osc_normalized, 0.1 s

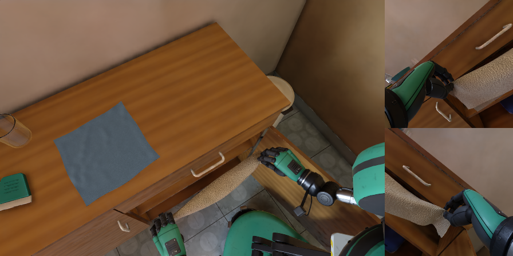R 197 -362 690, 54 -32 -78, 67 -40 63, 0, tips 17 42 123, 23 58 126, 4 55 126, -13 49 122, -28 51 110. L 469 -91 686, 36 -44 -82, -52 63 -57, 0, tips 17 -44 121, 23 -59 126, 4 -59 126, -12 -51 122, -28 -54 109. Camera 372 -41 1518, 11 -42 -90, -97 -24 -1

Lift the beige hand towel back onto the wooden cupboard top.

[0.000, 0.000, 0.000, 0.000, 0.000, 0.000, 1.00, 0.000, 0.000, 0.000, 0.000, 0.000, 0.000, 0.000, 0.000, 0.000, 0.000, 0.000, 0.000, 0.000, 0.000, 0.000, 0.002, 0.002, 0.000, 0.000, 0.000, 0.000, 1.00, 0.000, 0.000, 0.000, 0.000, 0.000, 0.000, 0.000, 0.000, 0.000, 0.000, 0.000, 0.000, 0.000, 0.000, 0.000]
